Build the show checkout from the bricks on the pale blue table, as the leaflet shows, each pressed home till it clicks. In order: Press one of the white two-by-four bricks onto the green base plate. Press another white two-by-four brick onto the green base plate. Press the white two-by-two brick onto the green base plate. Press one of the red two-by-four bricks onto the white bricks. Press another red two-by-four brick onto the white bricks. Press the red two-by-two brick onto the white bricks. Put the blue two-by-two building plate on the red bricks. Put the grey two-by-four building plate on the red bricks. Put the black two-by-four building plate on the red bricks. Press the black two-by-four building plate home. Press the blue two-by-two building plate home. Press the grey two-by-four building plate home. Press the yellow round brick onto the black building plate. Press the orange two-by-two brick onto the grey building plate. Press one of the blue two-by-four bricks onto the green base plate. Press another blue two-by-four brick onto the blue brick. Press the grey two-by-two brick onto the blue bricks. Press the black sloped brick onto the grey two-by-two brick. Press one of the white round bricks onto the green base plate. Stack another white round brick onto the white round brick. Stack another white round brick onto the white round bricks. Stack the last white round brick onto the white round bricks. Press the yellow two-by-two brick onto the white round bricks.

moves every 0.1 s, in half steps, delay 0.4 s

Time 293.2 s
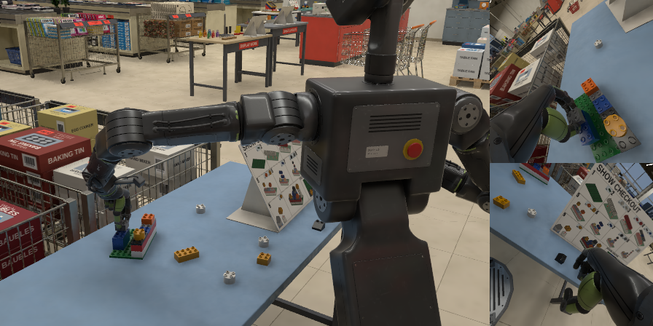C522 R585666593500600500415500553026t516518606i516576608m506543574r490540567l479539560e673637550 L414673572500600499492499400026t514474624i523433625m506433625r490458556l478459551e441581496

L502502499
L504502499
L504504499
L503506498t503471489
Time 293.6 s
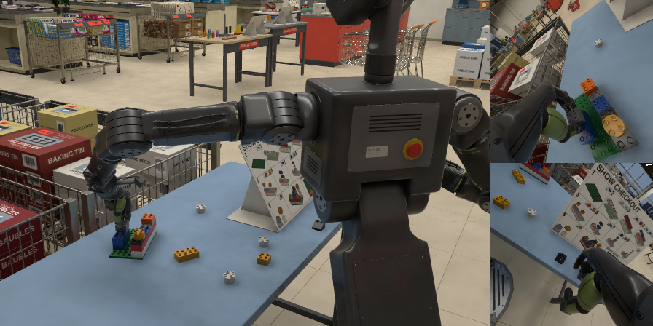C522 R585666593500600500415500553026t516518606i516576608m506543574r490540567l479539560e673637550 L414674572499600499493499400026t514474624i523433625m506433625r490458556l478459551e441581496

hold
hold
L503512498
L504518495
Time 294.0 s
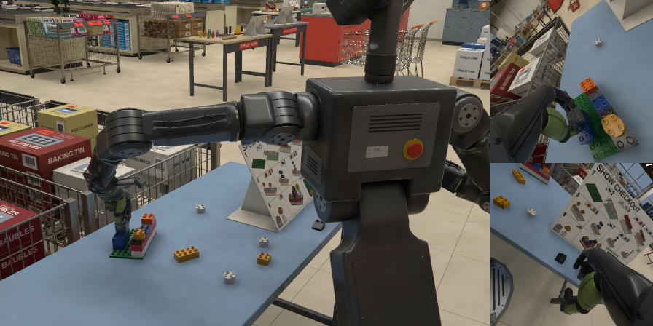C522 R585666593500600500415500553026t516518606i516576608m506543574r490540567l479539560e673637550 L414674572499600499493499400026t514474624i523433625m506433625r490458556l478459551e441582496

L504522495
L502526493
L502520493
hold
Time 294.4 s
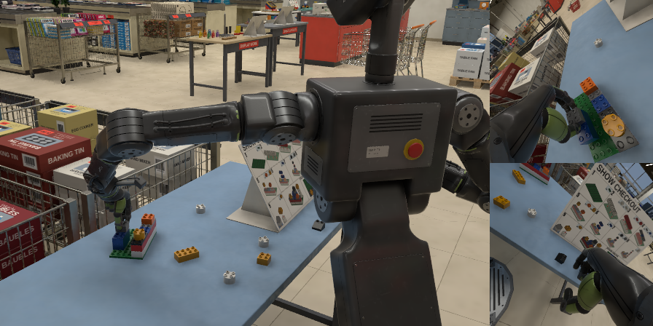C522 R586666593500600500415500553026t516518606i516576608m506543574r490540567l479539560e673637550 L414674572499600500493500400026t514474624i523434625m506433625r490458556l478459551e441582496

L502508496
L503500498
L503498498
hold
